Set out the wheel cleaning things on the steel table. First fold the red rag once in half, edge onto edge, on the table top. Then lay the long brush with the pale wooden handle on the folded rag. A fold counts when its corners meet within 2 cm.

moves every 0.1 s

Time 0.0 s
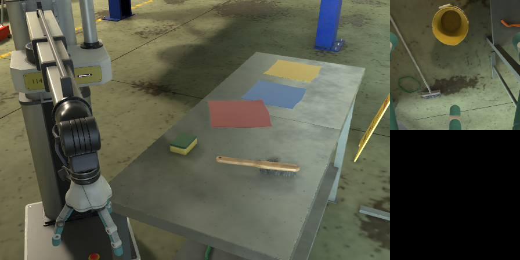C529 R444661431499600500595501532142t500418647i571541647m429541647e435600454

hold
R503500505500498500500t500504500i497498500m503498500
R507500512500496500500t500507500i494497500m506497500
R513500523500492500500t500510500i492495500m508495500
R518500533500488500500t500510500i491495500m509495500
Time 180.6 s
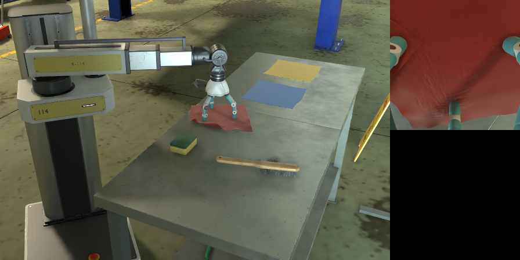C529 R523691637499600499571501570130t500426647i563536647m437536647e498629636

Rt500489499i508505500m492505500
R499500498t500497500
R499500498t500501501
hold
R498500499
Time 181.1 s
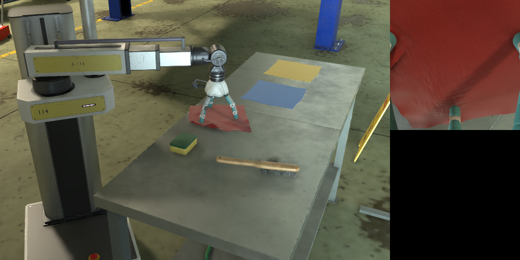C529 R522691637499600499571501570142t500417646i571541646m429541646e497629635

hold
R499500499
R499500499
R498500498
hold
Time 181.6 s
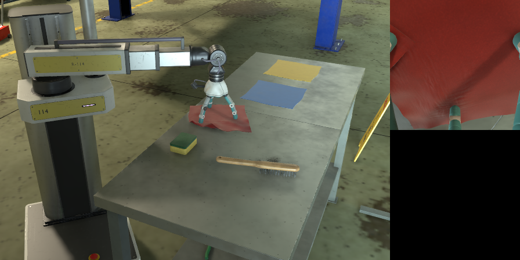C529 R522691636499600499571501570142t500418646i571541647m429541646e497629635

R499500499
R499500499
hold
R499500499
R499500499
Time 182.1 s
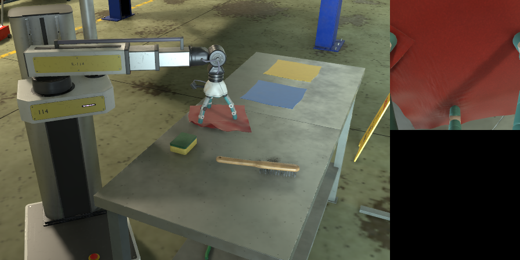C529 R521691636499600499571501570142t500418646i571541647m429541646e496629634

R498500498
hold
R499500499
R499500499
R498500499
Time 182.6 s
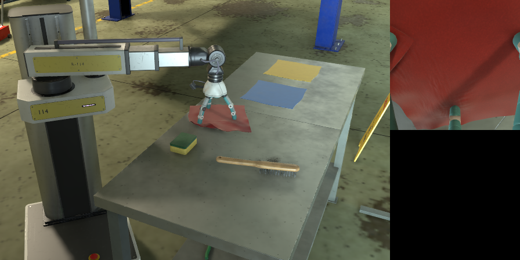C529 R521691635499600499571501570142t500418646i571541647m429541646e496629634

R498500499
R499500499
hold
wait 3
R500501500
hold
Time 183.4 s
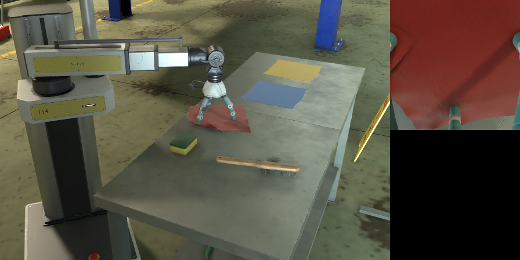C529 R520691634499600499571501570142t500418646i571541647m429541646e495630633

hold
hold
R500500502t500501500
R499500505501501500500
R500500510501504500500t500501501i499499500
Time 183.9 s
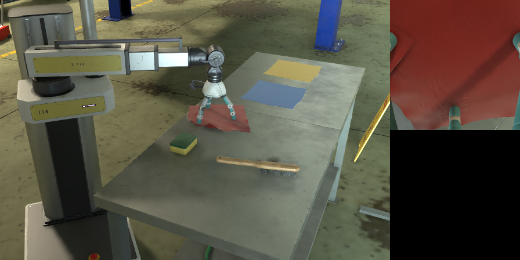C529 R520691636499600500572501569142t500417646i571541647m428541646e495630634

R500500512500507500500
R500500513500508500500m501499501
R500500511500509500500t500502501i501500500m502499501
R501500511501510500500i501501500
R501500510501510500500t500502501
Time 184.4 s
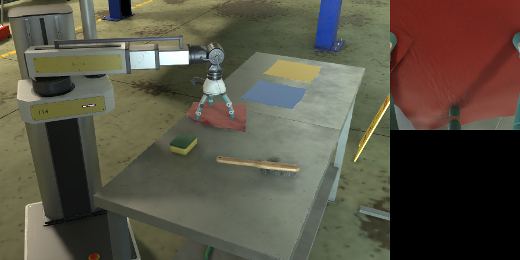C529 R520691642499600499582501557142t500417647i572541646m428541646e495630639

R501500509500510500500
R501500509500510500500t500503501
R501500509501509500500
R500500509501509500500
R500501509501510499500t500502500i499499500m503500500
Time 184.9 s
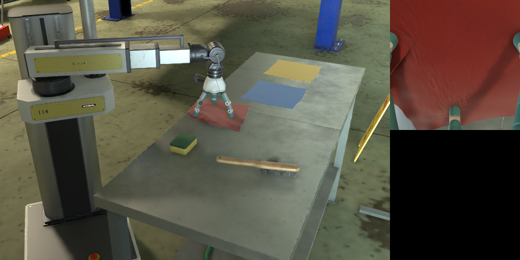C529 R521691647499600499590501543142t500418647i572541646m428541646e496630643

R501500510501510499500m503500501
R501500510501510500500m503499501
R502500511500510500500
R501500512500510500500
R501500513501509500500i500501500
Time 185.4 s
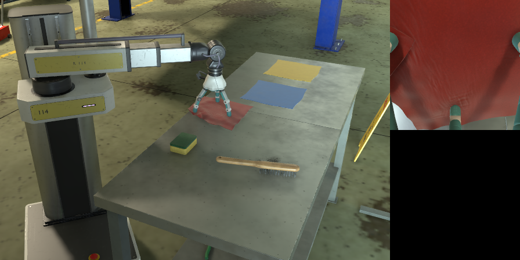C529 R521691652499600499597501526142t500419646i571540646m430541647e497630648

R500500513501506500500m501499501
R500500513500503500500
R500500510
R500500507t500500501
hold
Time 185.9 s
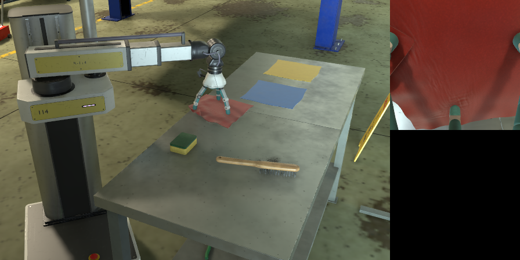C529 R521691657499600499598501522142t500418647i571542646m429541647e497630653

hold
Ri500499501
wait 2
R500495500e499495498
R500487500t500500499e499487499
R500479500m500500499e499480499
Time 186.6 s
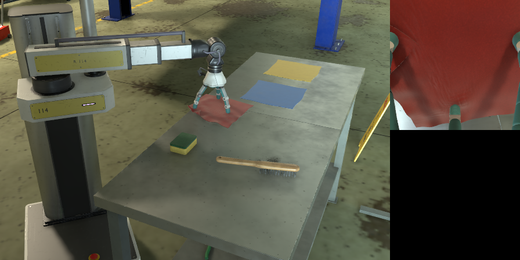C529 R521689657499600499598501522142t500419647i571541647m430540647e497627653

R500477499m499501499e499477499
R500481500e499481499
R500489500e499489499
Ri500500499
hold
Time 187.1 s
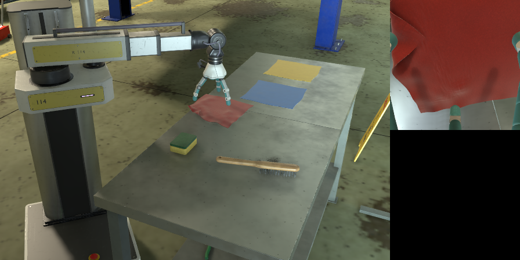C529 R521681657499600499598501522142t500418646i571540647m430541646e497620653

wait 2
Rt500503500i498499500m502498500
R499500500t500507500i494497500m505497500
Rt500510500i492496500m508495500
R499500500t500511500i491495500m509495500
R498500500500499500500t500509500i491495500m509495500
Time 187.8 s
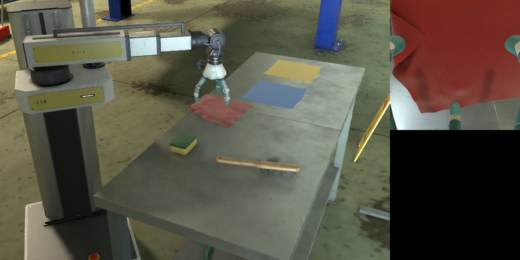C529 R521681657499600499598501522127t500429646i562536647m438536647e497620653

R498500500500498500500t500507500i491495500m509495500
R497500500t500505500i490494500m509494500
R497500500500498500500t500505500i490494500m510494500
R497500500t500506500i490494500m510494500
R497500499500498500500t500507500i490494500m510494500
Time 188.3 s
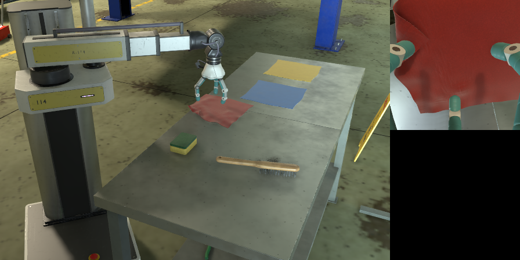C529 R520681657499600499597501525098t500439647i548528647m452528647e495620653

R497500499500498500500t500508500i490494500m510494500
R497500500500498500500t500508500i490494500m510494500
R496500500500497500500t500508500i490494500m510494500
R496500500500497500500t500508500i490494500m510494500
R496500500500498500500t500509500i490494500m511494500
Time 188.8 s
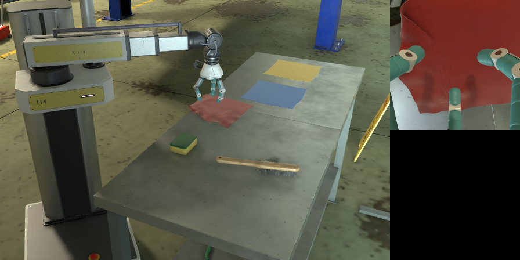C529 R518681657499600499596501529067t500451647i533519647m466519647e493620652

R496500500500498500500t500510500i490494500m511494500
R496500500500497500500t500511500i489494500m511494500
R496500500500497501500t500511500i495498500m505497500
R496500500500497501500t500511500i495498500m505497500
R496500500500497500500t500511500i497498500
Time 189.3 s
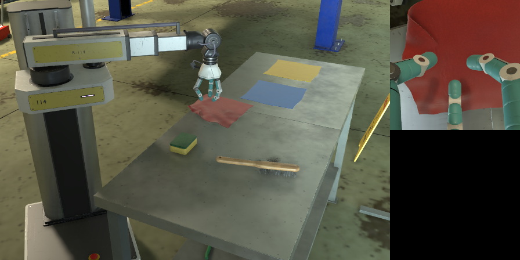C529 R516681657498600499594502534038t500468647i522513647m479512647e492620652

R495500500500498500500t500508500i499499500m501499500
R496500500500498500500t500503499i494496498m506497498
R496500500500498500500t500501500i499499500m501500500
R496500499500497500500t500503500
R497500499t500503499i498499499m503498499
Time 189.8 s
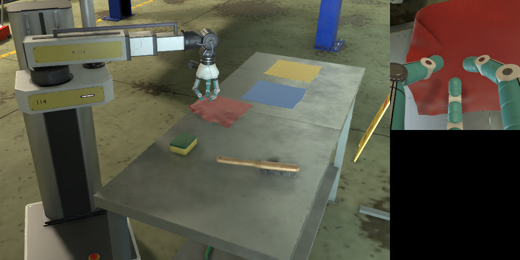C529 R514681657499600499593502538027t500475646i518510646m483510646e490620652

R497500500500498500500t500501500i501501500m499500500
R497500500500498500500i500501500m499500500
R497500500500498500500t500501501i502501501
R498500500m499501500
R498500500500499501500
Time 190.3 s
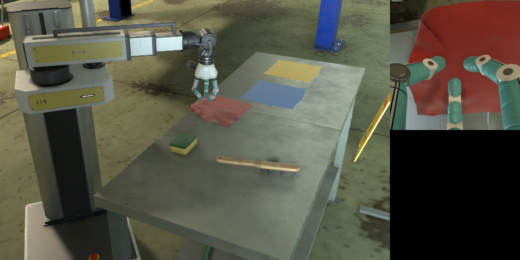C529 R512681657499600499591502541027t500478647i518511647m482510646e488620652

R498500500
R498500500500499500500
hold
R499500500500499500500
hold
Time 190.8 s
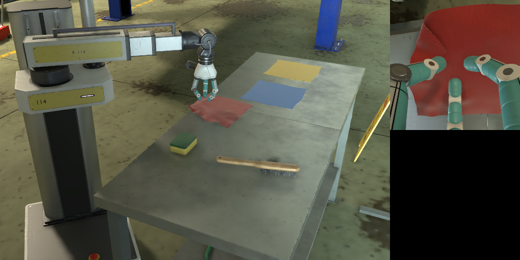C529 R511681657498600499590502543027t500478647i519511647m482511646e488620652

hold
R500502500
R500509500e500509499
R500516500e500517499
R500520500e500520499
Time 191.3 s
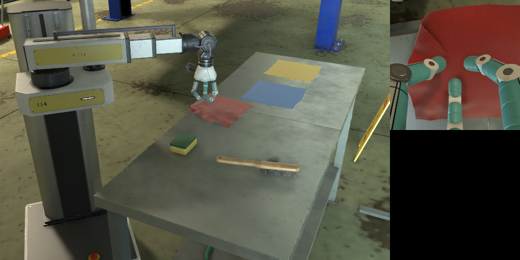C529 R511684657498600499590502543027t500478647i519511647m482511646e488623652

R500517500e500517499
hold
hold
hold
R500500500
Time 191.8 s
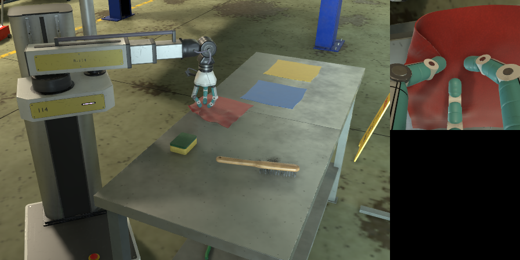C529 R512689657498600499590502543027t500478647i519511647m482511646e488628652

R500501500
R500502500
R500503500
R500504500
R500504500
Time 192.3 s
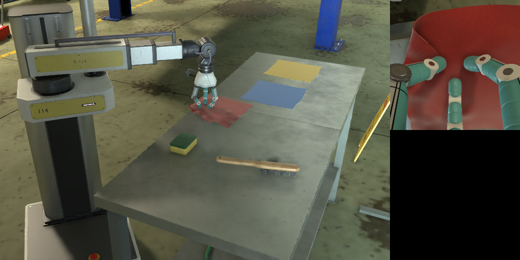C529 R512690657498600499590502543027t500478647i519511647m482511646e488629652

R500504500
R500503500
R500499500
R501499500
Rt500498501m498500501
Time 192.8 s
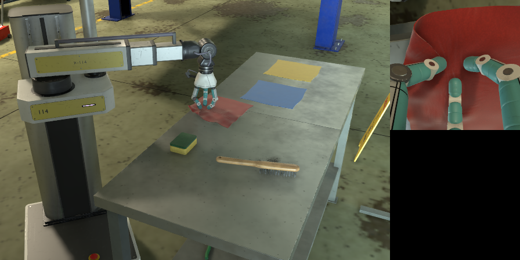C529 R512691657498600499590503543026t500479646i518511646m482511646e488629652

Rm499500500
hold
Rt500497500i502501500m498501500
Rt500493500i506503500m495503500
R499500500t500488500i510506500m493504500
R499500499t500485500i513508500m490506500
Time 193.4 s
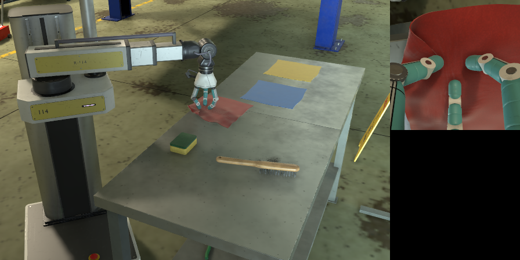C529 R512691657498600499590502543033t500475646i521512646m479512646e488630652

R499500499t500483500i515509500m490506501
R499500498t500483499i517510499m489507500
R499500498501500499500t500490500i517510499m487508501
Rt500494500i515509499m484509500
R500500499t500495501i506504501m482510500
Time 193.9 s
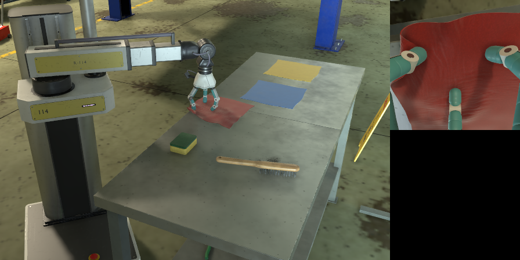C529 R511691656499600500590501543079t500452646i545526645m463522646e487629651

R501500499t500493501i503502501m481511499
R501500498t500491500i503501501m481511498
R500500498t500487499i506503500m482510497
R500500498t500484499i508504500m489506499
R500500498t500483499i511507500m497501501
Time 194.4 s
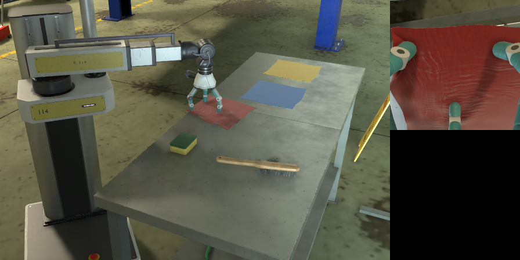C529 R511691656499600500590501543110t500440646i551529646m439535644e487630651

R501500498t500489500i511506500m500500502
R501500498t500492501i510506500m498501502
R501500498t500494501i509505500m495504501
R501500497t500493501i508505500m493505501
Rt500494500
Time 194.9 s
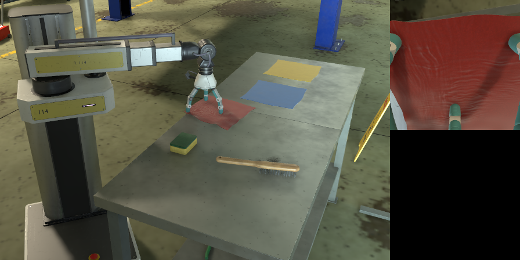C529 R512691654499600500590501543142t500421647i569540647m431540646e488629650

R500500498t500495499
R500500498
R501500498
R501500498t500501500m500499500
R501500498
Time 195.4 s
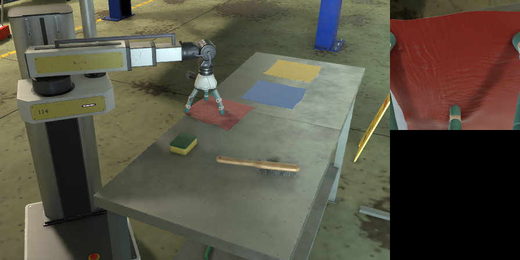C529 R512691653499600500590501543142t500417646i571541647m429541647e488629649

R501500498
R501500498
R500500498
R500500498m499500499
hold
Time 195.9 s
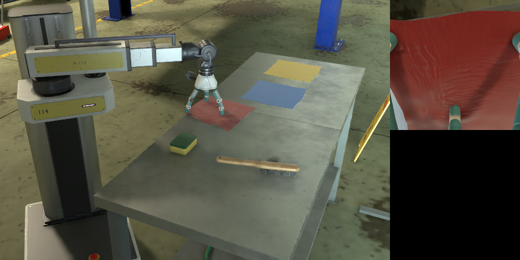C529 R512691652499600500590501543142t500418646i571541647m429541647e488629648

R500500499
R500500498
R500500498500500499500
hold
R499500499
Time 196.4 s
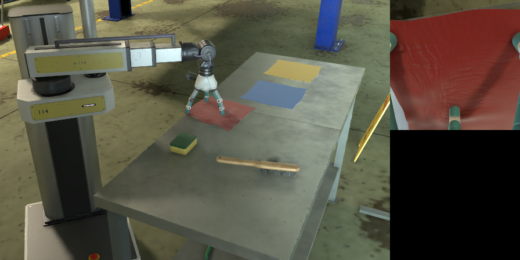C529 R512691652500600500590501543142t500418646i571541647m428541646e488629647

R499500499m501500501
R499500498
R499500499t500501501
R498500499
R498500499
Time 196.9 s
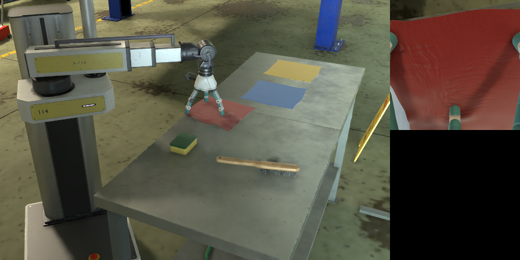C529 R512691651499600500590501543142t500418647i571541647m429541647e487629647

R498500499
hold
R499500499
hold
hold
hold
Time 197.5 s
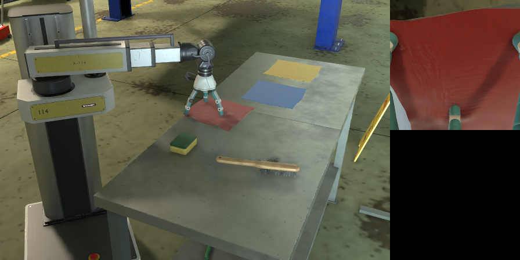C529 R511691651499600500590501543142t500418647i571541647m429541647e487629647

R499500503
R497500506t500500499
R496500507
R497500507
hold
